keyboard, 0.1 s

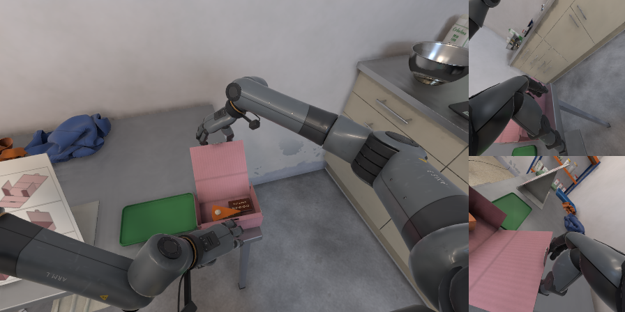R -58 509 536, -3 99 11, -99 -1 -11, 56, tips 17 11 124, 27 83 125, 6 83 124, -16 83 121. L -37 573 213, -5 97 23, -85 8 -52, 96, tips 17 13 122, 29 -103 125, 6 -107 125, -18 -107 121. Base. Camera 1427, 0 73 69, 100 0 0

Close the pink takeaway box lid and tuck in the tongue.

R> d2 r7 s12 L> w1
